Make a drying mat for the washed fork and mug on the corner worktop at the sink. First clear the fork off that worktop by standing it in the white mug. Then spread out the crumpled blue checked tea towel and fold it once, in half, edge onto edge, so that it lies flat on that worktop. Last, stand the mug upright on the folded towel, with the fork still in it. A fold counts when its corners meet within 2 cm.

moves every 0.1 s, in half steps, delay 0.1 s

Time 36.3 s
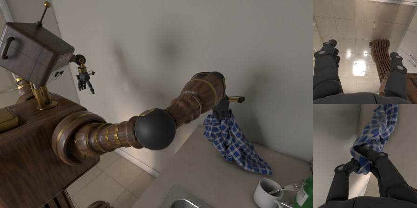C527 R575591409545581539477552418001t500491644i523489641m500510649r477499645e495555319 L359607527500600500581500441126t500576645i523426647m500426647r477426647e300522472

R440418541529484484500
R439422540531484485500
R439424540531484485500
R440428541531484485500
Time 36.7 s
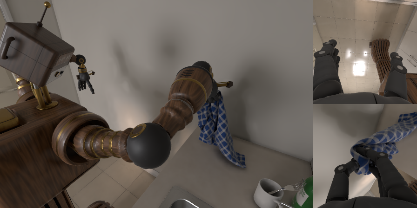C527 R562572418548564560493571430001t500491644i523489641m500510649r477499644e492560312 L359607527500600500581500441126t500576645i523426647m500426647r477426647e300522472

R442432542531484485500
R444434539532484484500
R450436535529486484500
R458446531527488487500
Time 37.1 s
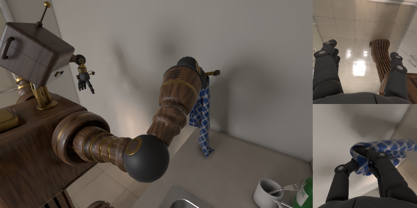C527 R549556428546542578510585448001t500491644i523489641m500510649r477498644e492564309 L359607527500600500581500441126t500576645i523426647m500426647r477426647e300522472

R465456524523488489500
R474470518516490492500
R485482511509494494500
R492492504
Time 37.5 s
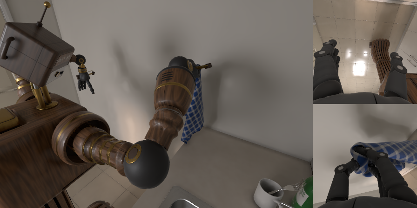C527 R542548433543527586519590462001t500491644i523489641m500510649r477498644e492566308 L359607527500600500581500441126t500576645i523426647m500426647r477426647e300522472

R497496500503500500500
hold
hold
hold
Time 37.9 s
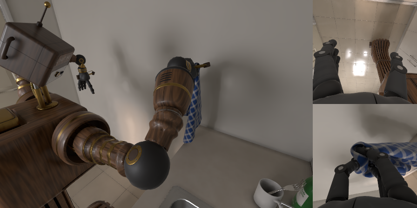C527 R541547433542526587520591463001t500491644i523489641m500510649r477498644e492566308 L359607527500600500581500441126t500576645i523426647m500426647r477426647e300522472

hold
hold
hold
hold
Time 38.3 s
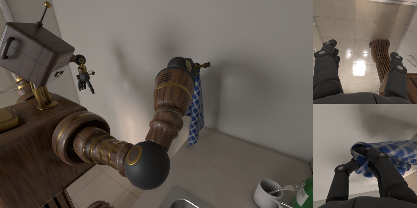C527 R541547433542526587520591463001t500491644i523489641m500510649r477498644e492566308 L359607527500600500581500441126t500576645i523426647m500426647r477426647e300522472

hold
hold
hold
hold
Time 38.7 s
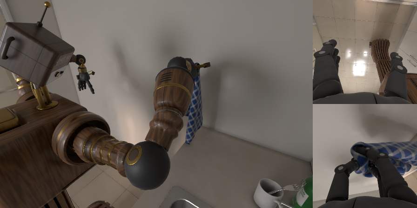C527 R541547433542526587520591463001t500491644i523489641m500510649r477498644e492566308 L359607527500600500581500441126t500576645i523426647m500426647r477426647e300522472

hold
hold
hold
hold
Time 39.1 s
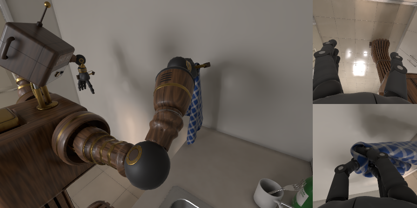C527 R541547433542526587520591463001t500491644i523489641m500510649r477498644e492566308 L359607527500600500581500441126t500576645i523426647m500426647r477426647e300522472

hold
hold
hold
hold
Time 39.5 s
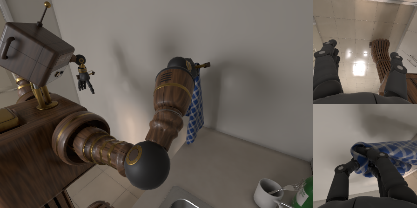C527 R541547433542526587520591463001t500491644i523489641m500510649r477498644e492566308 L359607527500600500581500441126t500576645i523426647m500426647r477426647e300522472

hold
hold
hold
hold
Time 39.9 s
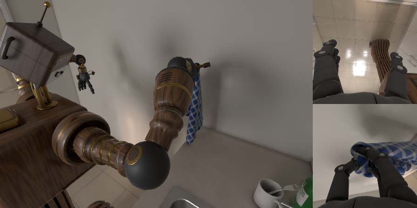C527 R541547433542526587520591463001t500491644i523489641m500510649r477498644e492566308 L359607527500600500581500441126t500576645i523426647m500426647r477426647e300522472

hold
hold
hold
hold
hold
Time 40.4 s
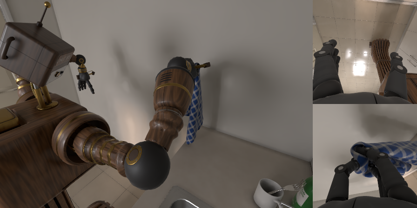C527 R541547433542526587520591463001t500491644i523489641m500510649r477498644e492566308 L359607527500600500581500441126t500576645i523426647m500426647r477426647e300522472

hold
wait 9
R503500500502498501500 L500502500500498497500t500496500i500504500m500504500r500504500
R506502499503498502500 L499504502498496496500t500488500i500512500m500512500r500512500
R510504497506498505500 L499508504496492492500t500488500i500512500m500512500r500512500
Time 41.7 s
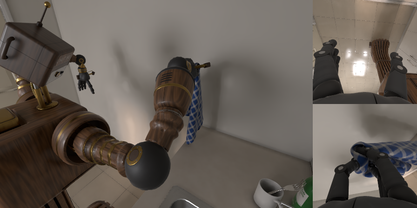C527 R542547433541526587520591464001t500491644i523489641m500510649r477498644e493569308 L359608527501600499582498442126t500574645i523428647m500428647r477428647e298523473

R514506498509494509500 L499514509494486488500t500490500i500511500m500511500r500511500
R516512505512490514500 L500520510492482484500t500493500i500511500m500511500r500511500
R517516510514488515500 L500524510489480482500t500494500i500511500m500511500r500511500
R510516517512488511500e554612565 L500524510489480482500t500494500i500511500m500511500r500511500
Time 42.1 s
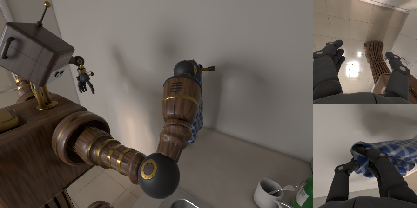C527 R545550434534522591514595472001t500491644i523489641m500510649r477498644e503587314 L359611529512599495587487452100t500562646i523443647m500443647r477443647e289532479

R501512526509490509500e549600575 L501522508489482485500t500493500i500504500m500504500r500504500
R493510530507490508500e533570566 L501522508491482486500t500492499i500504500m500504500r500504500
R490510535507486510500e526558566 L504528508486478482500i500499500m500499500r500499500
R481512546507480510500e526564586 L506538509479472477500t500496500i500505500m500505500r500505500
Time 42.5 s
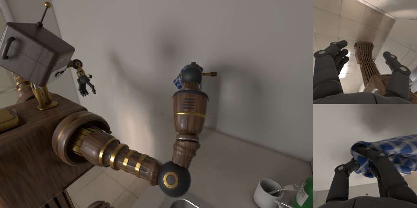C527 R545552439524518595509597479001t500491644i523489641m500510649r477498644e511605330 L360617531526596489590472467086t500554645i523451647m500451647r477451647e279545485

R474510560507478510500 L510546510474466474500t500498500i500501500m500501500r500501500
R464506570507476510500 L516552509470464473500t500495500i500503500m500503500r500503500
R455500571507474508500 L520552507469466475500t500482499i500508500m500508500r500508500
R449494569506474505500 L522552501466466475500t500499500i500500499m500500499r500500499
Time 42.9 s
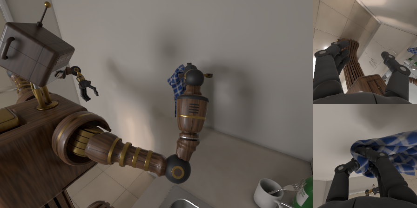C527 R538554453505514599504599486001t500491644i523489641m500510649r477498644e515618355 L364627533549585479587450499079t500550645i523453647m500453647r477453647e268570491

R442490566505474504500 L526550499463468476500t500502500i500498500m500498500r500498500
R438488564503474502500 L528548498465470477500
R439486557503476502500 L529544494467474481500e494640498
R442484549503480500500 L533538489469478482500
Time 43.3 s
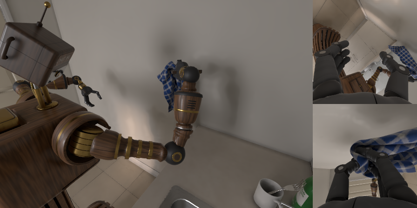C527 R524552468485511598504599489001t500491644i523489641m500510649r477498644e514622379 L370638532569567472572440534078t500549645i523453647m500453647r477453647e265600493

R440482545501480498500 L535534489467480484500
R430480545501476498500 L542536483463480483500
R418476551502474497500 L550540482457478481500
R405472555502472494500 L556540481454478481500
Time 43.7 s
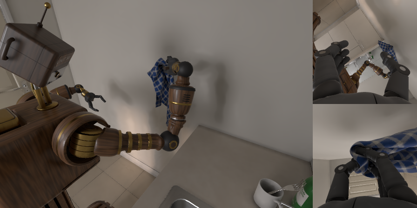C527 R509548479468510594506599492001t500491644i523489641m500510649r477498644e508621399 L379646529581549468557445561079t500549645i523452647m500452647r477452647e269627490

R393470551500470493500 L561538478450480481500
R391468544501472491500 L563532472450484481500
R398468534501474491500 L561526470453486483500
R408472524500476493500 L557518473459488485500
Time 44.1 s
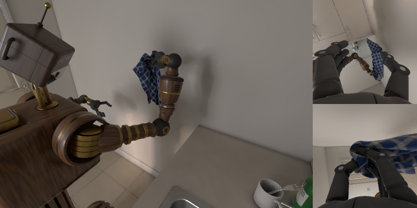C527 R485542490449512585514599495001t500492644i523489641m500510649r477498644e497615420 L393653524591523467540467586079t500549645i523452647m500452647r477452647e282654481

R417476519500478493500 L552514476464492488500
R425480514501482491500 L545510479468496489500
R435482512500484493500 L539506481473496490500
R445484507502486494500 L532502484478498493500
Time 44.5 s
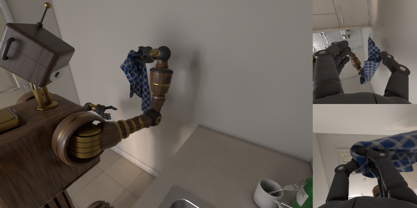C527 R467537494437515576521598498001t500492644i523489641m500510649r477498644e488610431 L405656519595505468532488594079t500549645i523452647m500452647r477452647e294667474

R458488504501490496500 L525500486484498495500
R470492500500494497500 L520500490488498496500
R480494500500496497500 L513500492491500499500
R490496500501496498500 L506498495496500499500
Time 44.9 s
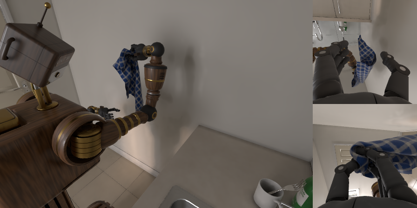C527 R458535495432517572524597499001t500492644i523489641m500510649r477498644e484607435 L410657516595497469531499595079t500549645i523452647m500452647r477452647e299672470

R496498499 L501500498498500499500
hold
hold
hold
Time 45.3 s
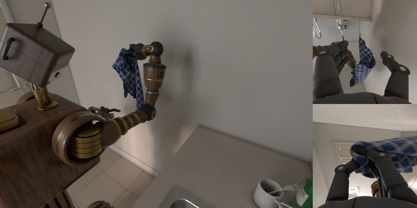C527 R457535495431517571524597500001t500492644i523489641m500510649r477498644e483607435 L411657516595497469531500595079t500549645i523452647m500452647r477452647e300672470

hold
hold
hold
hold
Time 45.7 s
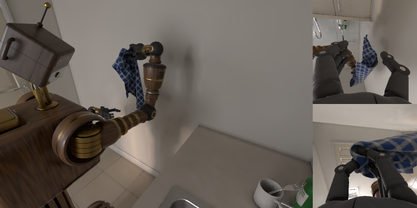C527 R457535495431517571524597500001t500492644i523489641m500510649r477498644e483607435 L411657516595497469531500595079t500549645i523452647m500452647r477452647e300672470

hold
hold
hold
hold
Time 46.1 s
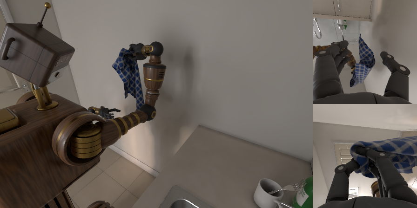C527 R457535495431517571524597500001t500492644i523489641m500510649r477498644e483607435 L411657516595497469531500595079t500549645i523452647m500452647r477452647e300672470

hold
hold
hold
hold
